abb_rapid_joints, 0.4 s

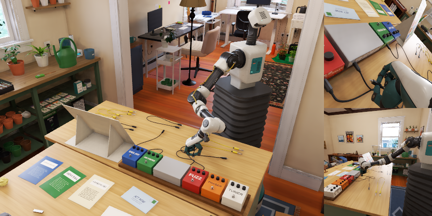R joints 4 50 85 23 -105 118, 322 -610 61, 8 10 -99, -57 -81 -13, 0, tips 19 35 106, 20 56 108, 7 45 63, -10 43 56, -22 42 51. Torso joints 430. Base. Camera 1379 -1299 1051, -80 37 -48, 42 91 0
MoveAbsJ [4.3,49.7,85.1,23.2,-105.3,118.1], vmax, fine, tool0;
g_MoveTo 0.4;
Set_thumb [18.9,35.3,106.1];
Set_index [19.8,56.2,107.8];
Set_middle [6.7,45.1,63.0];
Set_ring [-10.3,42.9,56.2];
Set_little [-22.0,42.1,51.2];
Set_torso [430.0];
Set_base [0.0,0.0,0.0];

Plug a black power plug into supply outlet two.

MoveAbsJ [7.1,53.6,76.0,35.6,-100.5,125.1], vmax, fine, tool0;
g_MoveTo 0.1;
Set_thumb [19.9,42.5,103.0];
Set_index [20.6,48.4,103.1];
Set_middle [6.7,44.5,63.6];
Set_ring [-10.7,42.4,55.7];
Set_little [-21.6,42.1,51.2];
